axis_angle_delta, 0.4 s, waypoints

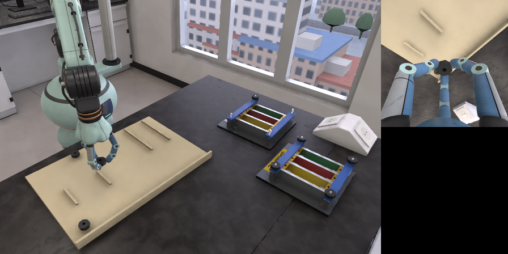R 526 -255 161, 0 -1 -100, 99 14 0, 25, tips 0 -21 146, 18 10 146, -18 10 146. Base. Camera 1146 -557 733, -54 61 -58, 74 67 0

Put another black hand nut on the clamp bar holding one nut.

position: 1.3 9.9 0.6; rotation: 0.01 0.00 1.00 33.0; gripper: 1.0; thumb: 0.0 1.0 -0.5; index: -1.3 -0.7 -0.6; middle: 1.3 -0.7 -0.7
base: 0.0 0.0 0.0
